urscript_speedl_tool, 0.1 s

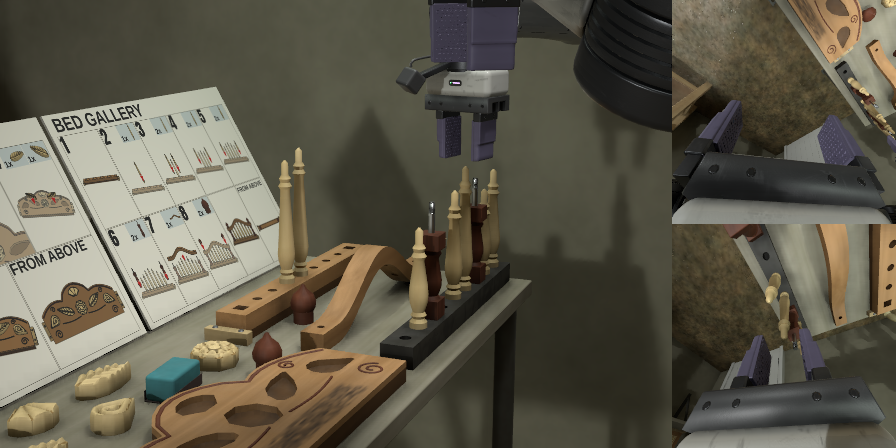R 166 205 1334, 0 100 0, -77 1 64, 38. L 115 55 909, 0 100 0, -19 0 98, 94. Base. Camera 419, 0 22 98, 100 1 0

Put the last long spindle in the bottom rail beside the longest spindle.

speedl(in_tool([0.000, 0.000, 0.045, 0.00, 0.00, 0.00]), a=5) # right
rq_move(152) # right
speedl(in_tool([0.000, 0.000, 0.000, 0.00, 0.00, 0.00]), a=5) # left
rq_move(0) # left
set_base([0.000, 0.000, 0.00])
